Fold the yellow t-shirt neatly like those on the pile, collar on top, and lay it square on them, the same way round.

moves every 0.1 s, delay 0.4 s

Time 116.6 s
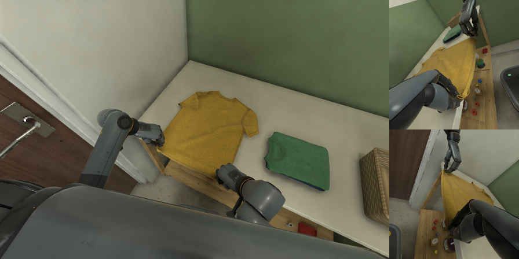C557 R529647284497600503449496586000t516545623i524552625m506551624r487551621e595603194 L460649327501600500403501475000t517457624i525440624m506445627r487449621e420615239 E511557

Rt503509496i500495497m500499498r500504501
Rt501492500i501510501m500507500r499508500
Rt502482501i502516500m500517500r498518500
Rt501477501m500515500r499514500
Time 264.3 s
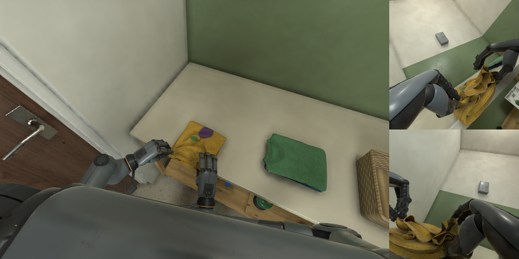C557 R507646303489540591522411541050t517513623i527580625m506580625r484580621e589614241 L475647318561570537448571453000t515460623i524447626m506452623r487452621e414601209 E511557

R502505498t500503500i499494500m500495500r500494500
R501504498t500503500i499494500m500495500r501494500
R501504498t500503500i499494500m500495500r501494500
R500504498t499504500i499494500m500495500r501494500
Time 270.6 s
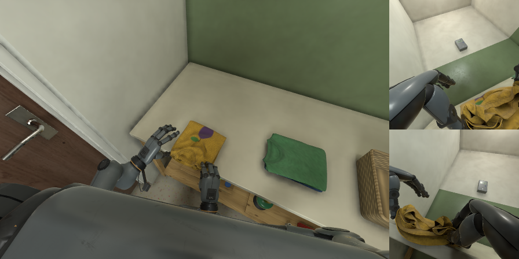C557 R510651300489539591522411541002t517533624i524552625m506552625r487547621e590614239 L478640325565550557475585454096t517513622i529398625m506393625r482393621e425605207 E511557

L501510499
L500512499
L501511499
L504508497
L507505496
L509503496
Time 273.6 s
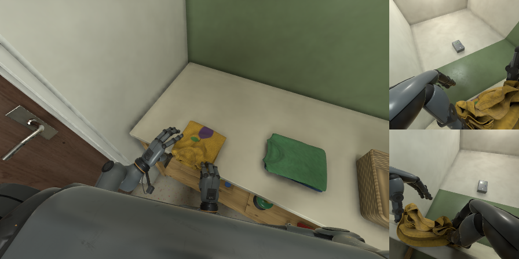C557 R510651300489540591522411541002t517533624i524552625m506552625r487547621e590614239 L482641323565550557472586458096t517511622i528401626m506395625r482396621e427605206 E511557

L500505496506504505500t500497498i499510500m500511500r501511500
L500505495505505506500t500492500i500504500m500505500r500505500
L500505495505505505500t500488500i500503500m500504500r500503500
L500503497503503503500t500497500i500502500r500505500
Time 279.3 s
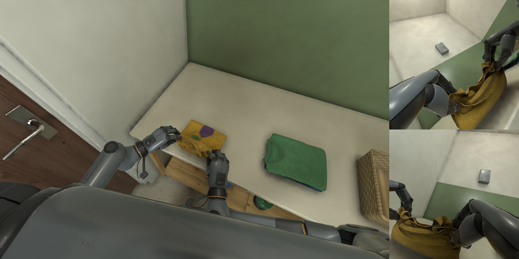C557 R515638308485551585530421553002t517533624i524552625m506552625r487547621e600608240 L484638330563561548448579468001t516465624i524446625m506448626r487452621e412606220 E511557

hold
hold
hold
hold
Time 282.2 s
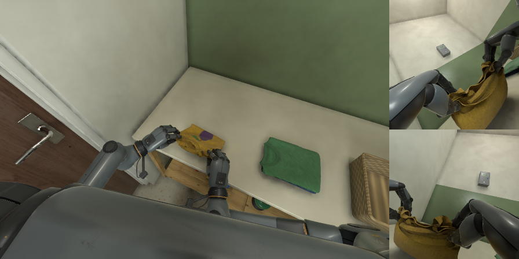C557 R515637308486551585530421553002t517533624i524552625m506552625r487547621e601607240 L484636330563561548448579468001t516465624i524446625m506448626r487452621e411605220 E511557

R500481500e500480500 L500481500e500480500
R500484500e499480500 L500483500e502481500
R500489499e498483500 L500489500e503484500
R500495499
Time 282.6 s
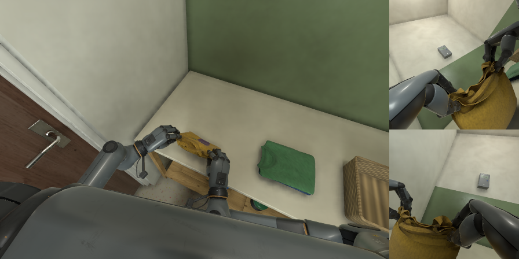C557 R515637308486551585530421553002t517533624i524552625m506552625r487547621e601607240 L484636330563561548448579468001t516465624i524446625m506448626r487452621e411605220 E511557

hold
L500499500
hold
hold
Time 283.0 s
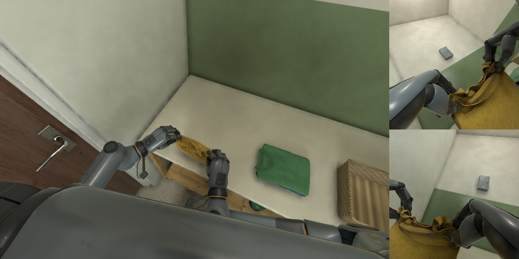C557 R515638308485551585531421553002t517533624i524552625m506552625r487547621e600608240 L484638330563561548448579468001t516465624i524446625m506448626r487452621e412605220 E511557

hold
hold
R501499501499500500500 L501498501
R504494505498503501500 L507493508498503501500
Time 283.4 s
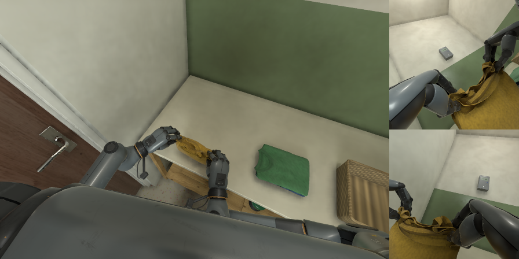C557 R515639307486551585530421553002t517533624i524552625m506552625r487547621e600608240 L484638330563561548448579468001t516465624i524446625m506448626r487452621e412605220 E511557

R508488509498506502500 L514488516497506502500
R509486511497507502500 L516486519497507502500
R510486512497508502500 L516485519496506502500
R510485511497508502500 L516485518496506502500
R510484510497507502500 L516484518497507502500
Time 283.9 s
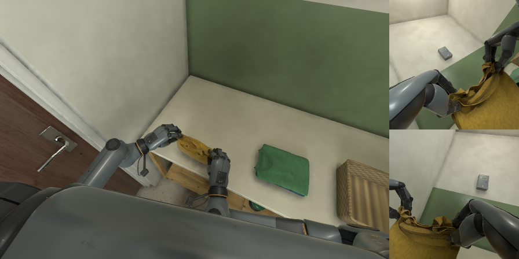C557 R517637309488552584533422553002t517533624i524552625m506552625r487547621e600608241 L486636332564562545446578469001t516465624i524446625m506448626r487452621e410605223 E511557

R511484510497507502500 L516484519497507502500
R511485510497508502500 L516485520496506502500
R511485510497508502500e496502504 L517485521496506502500
R511485510497508502500 L518485520497506502500
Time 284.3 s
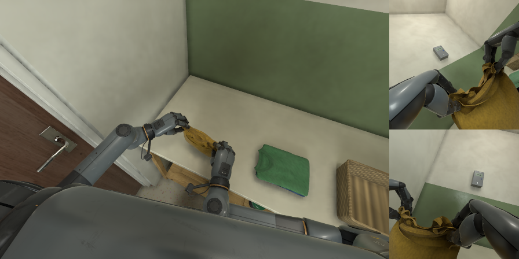C557 R521630314496556583541426552002t516533624i524552625m506552625r487547621e600608239 L494630340567566535441575470001t516465624i524446625m506448626r487452621e403605239 E511557

R512486508498508503500 L520486517497506503500
R513487506498507504500 L522486515496506503500
R515487505498507504500 L522486513496506503500
R515488505498508504500 L523487512496506504500
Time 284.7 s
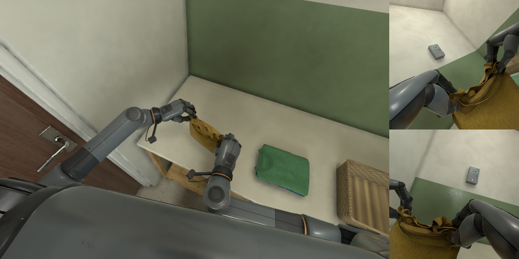C557 R526624319503560580550430551002t516533624i524552625m506552625r487547621e599609240 L501623349567570524436572472001t516465624i524446625m506448626r487452621e401603257 E511557

R514488505498508504500 L524488511496506504500
R513487505498508504500 L524487512496506503500
R514487505498508504500 L523487512496506504500
R514487506499508504500 L524487512496506504500
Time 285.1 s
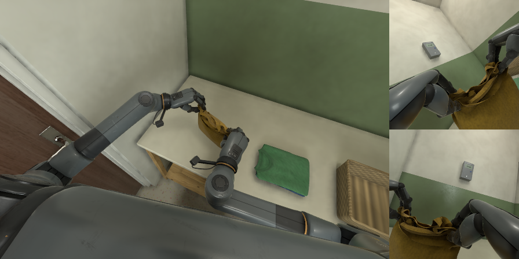C557 R532618322508563577559435547002t516533624i524552625m506552625r487547621e597609240 L511618355566574513430567475001t516465624i524446625m506448626r487452621e404601273 E511557

R514487506498508504500e488508495 L525487512496506504500
R513487504498507503500e484510490 L523487511496505503500
R508492502499504502500 L513491507498503502500
L504497501
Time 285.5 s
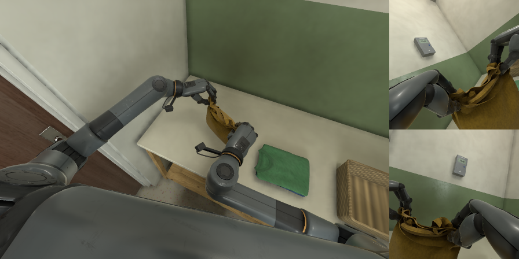C557 R537613324513566574568439542002t515533624i524552625m506552625r487547621e596611240 L520614359563578503425562477001t516465624i524446625m506448626r487452621e411598288 E511557

hold
hold
hold
hold
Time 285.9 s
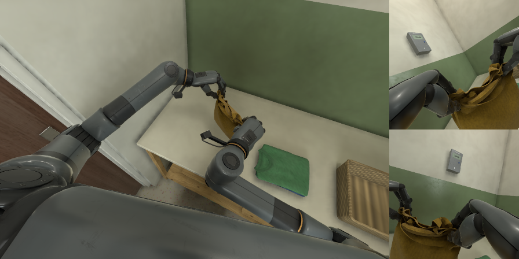C557 R542608327516568571574444537002t515533624i524551625m506552625r487547621e591614237 L528609363559580495421557479001t516465624i524447625m506448626r487452621e419594299 E511557

hold
hold
hold
hold
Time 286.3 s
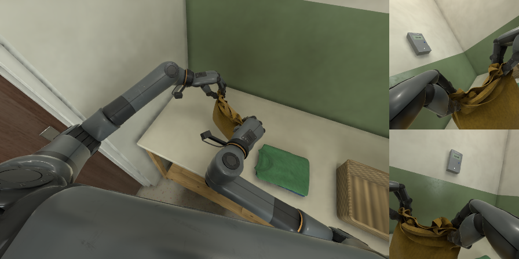C557 R542608327516568571574444537002t515533624i524551625m506552625r487547621e591614237 L529609363559580495421557479001t516465624i524447625m506448626r487452621e419594299 E511557

hold
B500500495
B500500486
B500500472
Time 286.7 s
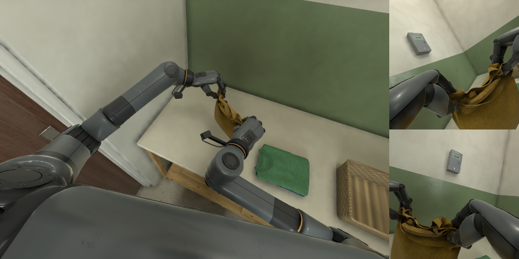C557 R542608327516568571574444537002t515533624i524551625m506552625r487547621e591614237 L529609363559580495421557479001t516465624i524447625m506448626r487452621e419594299 E511557

R502500499 L502500500 B500500459
L503500500 B500500448
B500500439
R501500499500501500500 L501499499 B500500432
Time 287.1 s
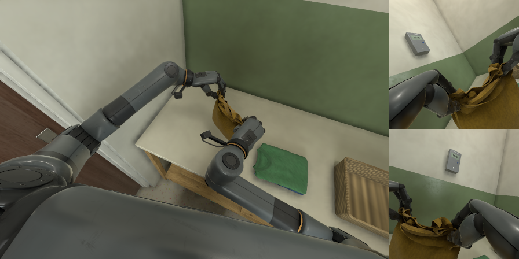C557 R542608327516568571574444537002t515533624i524551625m506552625r487547621e591614237 L529609363559580495421557479001t516465624i524447625m506448626r487452621e420595299 E511557

L501499499 B500500428
B500500426
B500500424
Ri498480491 B500500424
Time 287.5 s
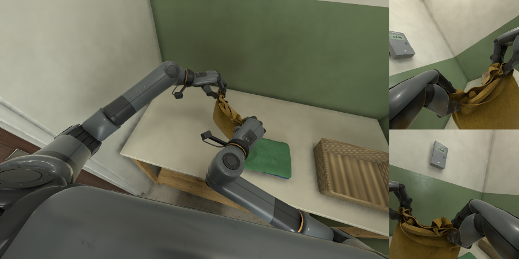C557 R543608327516568571574444537002t515533624i524551625m506552626r487547621e591613239 L529609364559580495421557479001t516465624i524446625m506448626r487452621e417595296 E511557

B500500429
B500500436
B500500444
B500500453
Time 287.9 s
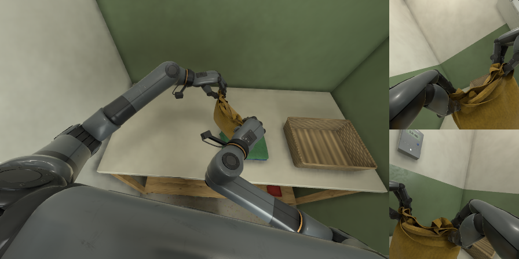C557 R543608326517568571574444536002t514533624i524551625m506553626r487547621e590614240 L529609363559580495421557479001t516465624i524446625m506448626r487452621e417594296 E511557

R499499500 L498500500 B500500465
B500500478
B500500490
R498500500 L498499500
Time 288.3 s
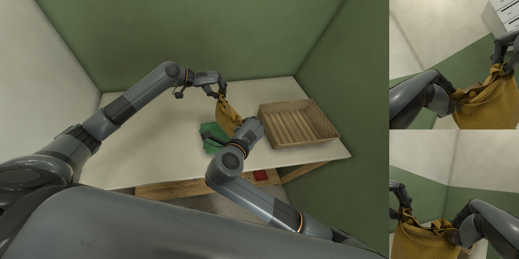C557 R543608327517568571574444536002t514533624i524551625m506553626r487547621e590614237 L529609363559580495420557479001t516465624i524446625m506448626r487452621e419594299 E511557

hold
L499500500
hold
hold
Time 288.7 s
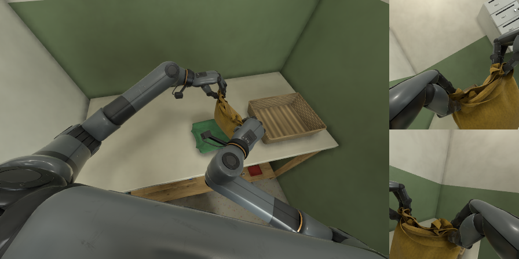C557 R542608327517568571574444536002t513533624i524551625m506553626r487547621e590614237 L529609363559581495420557479001t517465624i524446625m506448626r487452621e419594299 E511557

hold
hold
hold
hold
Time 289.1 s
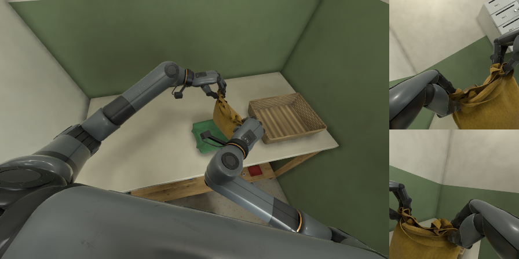C557 R542608327517568571574444536002t513533624i524551625m506553626r487547621e590614237 L529609364559580495421557479001t517465624i524446625m506448626r487452621e419595299 E511557

hold
hold
hold
hold
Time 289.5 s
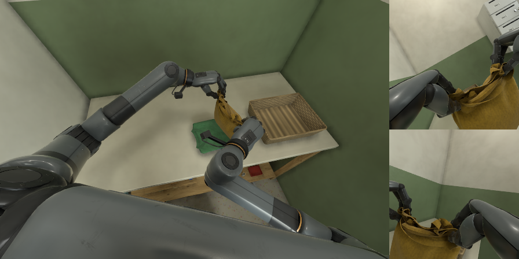C557 R542608327517568571574444536002t513533624i524551625m506553626r487547621e590614237 L529609364559580495421557479001t517465624i524446625m506448626r487452621e419595299 E511557

hold
hold
R503500506500501501500 L506500507499502501500
R507500512500503502500 L512500514499503502500
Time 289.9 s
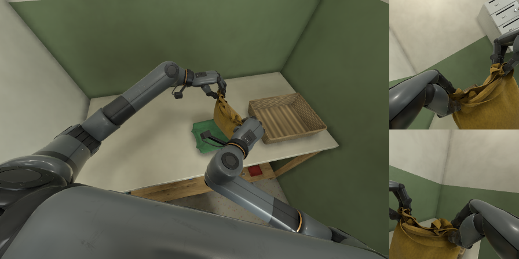C557 R542608327517568571574444536002t513533624i524551625m506553626r487547621e590614237 L529609364559580495421557479001t517465624i524446625m506448626r487452621e419595299 E511557

R509500515500504503500 L515499517499503503500
R509500515500504503500 L515499518499503503500
R508499514499503503500 L515498517499503503500
R508499514500503503500 L515498516499503503500
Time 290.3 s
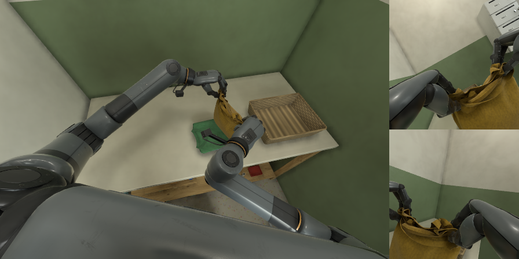C557 R543608329517568571575444535002t513533624i524551625m506553626r487547621e590614238 L531609366558581493420556480001t517465624i524446625m506448626r487452621e421594301 E511557

R508499514500503503500 L514498516499503503500
R508499514500503503500e498499510 L514499517499503502500
R509499514500504502500 L513500518499503502500
R509499515500504502500 L513500518499504503500
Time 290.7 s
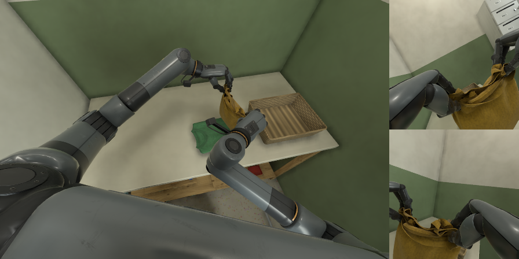C557 R547608335518570569580448531002t513533624i524551625m506553626r487547621e588614241 L537609373554583489417552483001t517465624i524446625m506448626r487452621e431590308 E511557

R508500514500503503500 L513499517499504503500
R507499513500503503500 L513499515499503503500
R505499507 L508500509
hold
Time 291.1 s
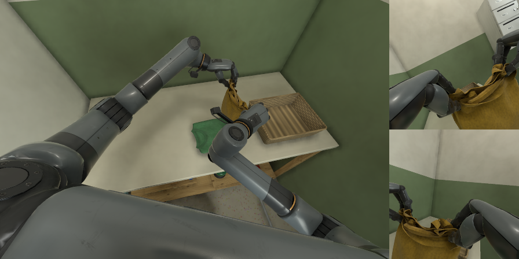C557 R551608342519571568583451527002t513533624i524551625m506553626r487547621e586614245 L542609380551585484414549487001t517465624i524446625m506448626r487452621e443584315 E511557

R499500499
hold
hold
hold
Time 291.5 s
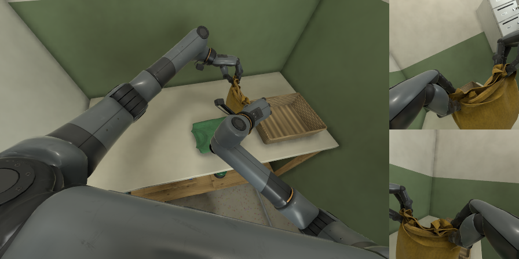C557 R553608346519571567586454524002t513533624i524550625m506553626r487547621e584614247 L547609385547586481412546489001t517465624i524446625m506448626r487452621e455576319 E511557

hold
L500500500
R500504499e501504501 L500504500e500503501
R500512500e501512501 L500512500e500511501
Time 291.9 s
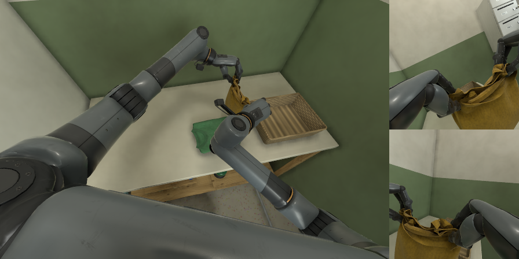C557 R553608346519571568585454524002t513533624i524550625m506553626r487547621e585614248 L547609386548586481412546489001t517465624i524446625m506448626r487452621e455576319 E511557

R500520500e500519501 L500520500e500519500
R500524500e500521499 L500524500e501522500
R500525500e500521499 L500525500e502521500
R500522500e500520499 L500522500e502520500
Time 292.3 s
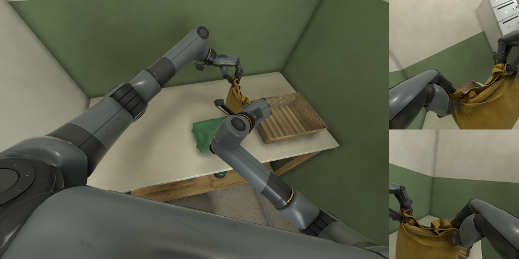C557 R553608346519571568586454524002t513533624i524550625m506553626r487547621e585613248 L547609386548586481412546489001t517465624i524446625m506448626r487452621e455575320 E511557

R500519499e500520500 L500519499e501520500
R500513499e500519502 L500513499e498518501
hold
hold
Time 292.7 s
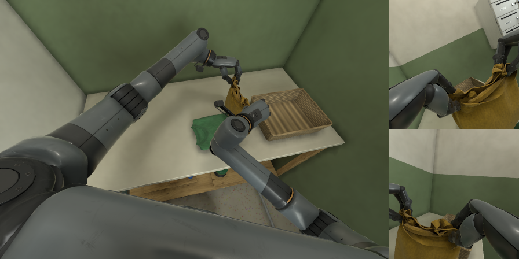C557 R553610346519571567585454524002t513533624i524550625m506553626r487547621e585613247 L547611386548586481412546489001t517465624i524446625m506448626r487452621e456575319 E511557

hold
hold
hold
hold
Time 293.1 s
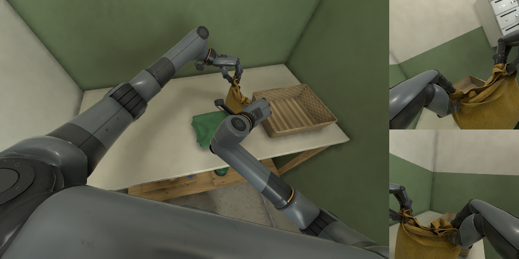C557 R553608346519571568586454524002t513533624i524550625m506553626r487547621e585614248 L547609386548586481412546489001t517465624i524446625m506448626r487452621e455576319 E511557

hold
hold
hold
R500500500
hold
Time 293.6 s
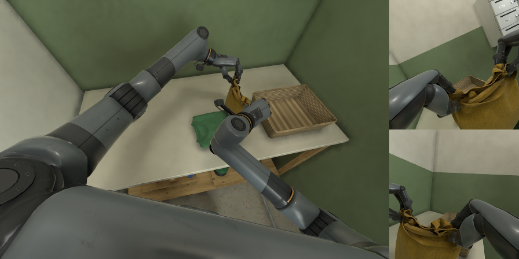C557 R553608346519571568586454524002t513533624i524550625m506553626r487547621e585614248 L547609386548586481412546489001t517465624i524446625m506448626r487452621e455576319 E511557

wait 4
R501500500 L503500500
R502500500 L506500501
L508499501
R502500500 L509499500
R503500500 L508500500
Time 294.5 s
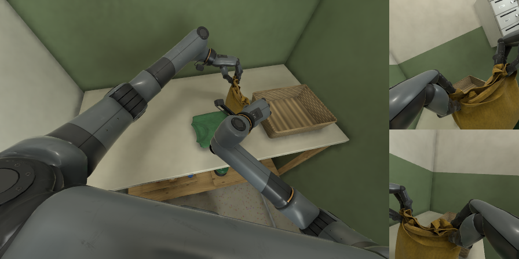C557 R553608346519571568585454524002t513533624i524550625m506553626r487547621e585614248 L547609386548586481412546489001t517465624i524446625m506448626r487452621e455576319 E511557

R502501500500501500500 L506500500
R500504500 L503503500
R498508500 L500508499
R498510499 L498510499499500500500
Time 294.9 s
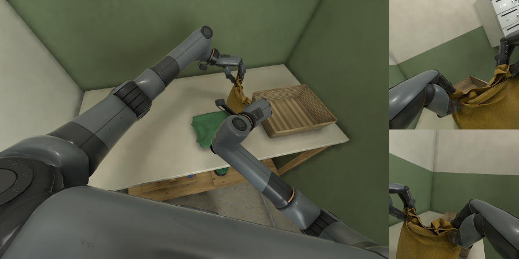C557 R554608347519571568586454524002t513533624i524550625m506553626r487547621e585614248 L550609386548586481412546489001t517465624i524446625m506448626r487452621e459574320 E511557

R497509498 L496511500
R492510497 L491510499
R487510496500500499500 L486510496501500499500
R485511496 L483511495
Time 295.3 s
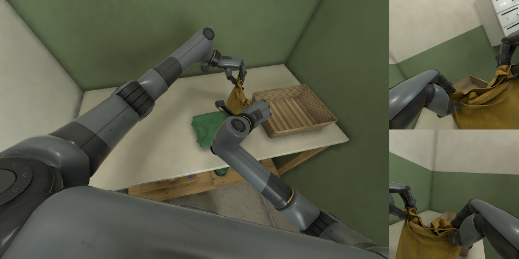C557 R554611347520571567586454523002t513533624i524550625m506553626r487547621e585614247 L551612386548586481412546489001t517465624i524446625m506448626r487452621e461574319 E511557

R485511496500500499500 L483511495500500499500
R484512496501500499500e494503502 L482511496500500498500
R484512496501500499500 L482511495
R484511495500499498500 L482511494500501499500
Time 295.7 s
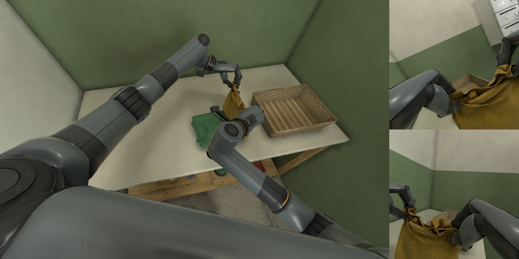C557 R550615345520571567585453523002t513533624i524550625m506553626r487547621e583615246 L547616385548586481412547489001t517465624i524446625m506448626r487452621e458577318 E511557

R484511495 L482511494500501499500
R484512496500500499500 L481512494500500498500
R483513496500500499500 L482512494
R483514496501500499500 L482513495501500499500
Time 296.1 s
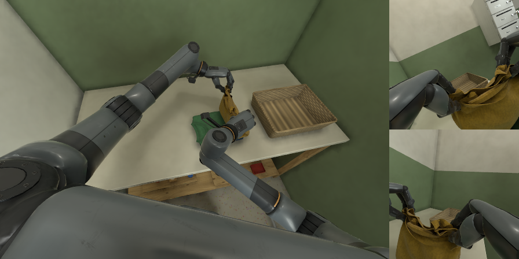C557 R543620343522570568584452523002t513533624i524550625m506553626r487547621e580616246 L539621383550585482413549489001t517465624i524446625m506448626r487452621e450583316 E511557

R485514496501500499500 L483514496501500499500
R484514496500500498500 L482515496500500498500
R484514496 L482515495e489505495
R483515495500500499500 L482515495500501499500
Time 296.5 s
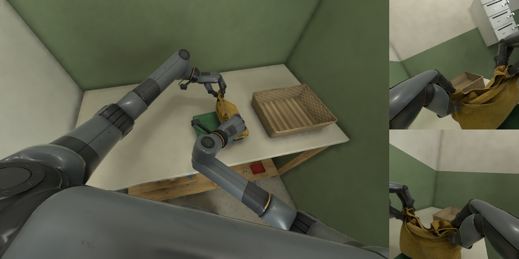C557 R537625342523570568583450523002t513533624i524550625m506553626r487547621e575617247 L532625380552584482414551489001t517465624i524446625m506448626r487452621e444588312 E511557

R484514495 L484513496500501499500
R491508497500500499500 L490508497500500499500
R498503499
hold
